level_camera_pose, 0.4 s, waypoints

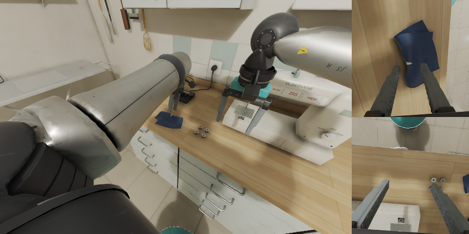R 178 269 264, 0 100 0, -81 0 58, 80. L -18 395 496, -19 95 -27, -53 -33 -78, 39. Camera 1306, 0 67 74, 100 0 0
R545567316500600500419500558080 L496599374481595473447467422039

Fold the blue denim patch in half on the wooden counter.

L493595370492597479494478403050
